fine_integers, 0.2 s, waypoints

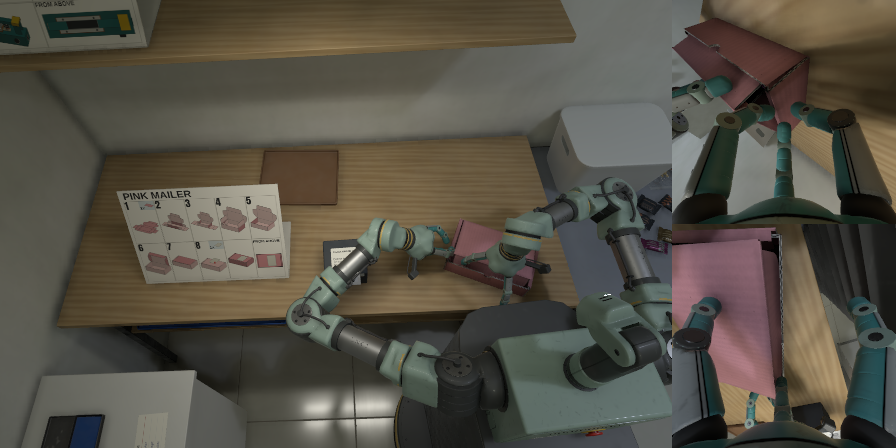R 325 11 95, 4 -2 -100, -50 86 -4, 142, tips 0 -81 147, 71 41 147, -73 37 147. L 431 115 67, 6 -78 -62, -5 62 -79, 20, tips 0 18 146, 13 -14 147, -16 -9 146. Base. Camera -106 439 1192, 50 -2 -86, -11 -99 -4
32495,1055,9490,-8070,29999,-510,14210,0,-8120,14677,7060,4073,14655,-7283,3724,14727,43118,11538,6737,-1173,27934,-13563,2005,0,1756,14642,1276,-1374,14669,-1556,-856,14610,0,0,0

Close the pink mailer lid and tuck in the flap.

32147,1306,8807,-8183,29823,1767,14210,0,-7892,14745,7053,4070,14661,-7392,3639,14697,43367,11740,5348,-1280,28099,-13129,2205,0,1683,14606,347,2500,12892,-1600,-798,14627,8,9,2
